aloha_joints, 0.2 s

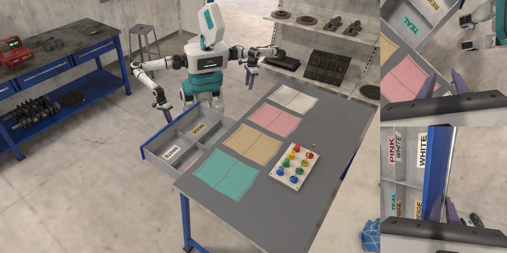R joints 62 93 -72 119 -90 60 -100, 405 -385 763, 29 21 -93, -76 -54 -36, 14. L joints 112 42 -82 99 110 -109 -30, 428 200 990, 0 0 -100, -100 1 0, 48. Torso joints 228. Base. Camera 1856 -591 2052, -72 18 -67, 26 97 -2
[1.947, 0.739, -1.435, 1.721, 1.919, -1.906, -0.517, 0.38, 1.077, 1.619, -1.256, 2.068, -1.570, 1.045, -1.752, 0.11, 0.228, 0.000, 0.000, 0.000]

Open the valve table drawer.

[1.947, 0.738, -1.435, 1.720, 1.920, -1.907, -0.516, 0.38, 1.071, 1.634, -1.261, 2.073, -1.567, 1.043, -1.759, 0.00, 0.228, 0.000, 0.000, 0.000]
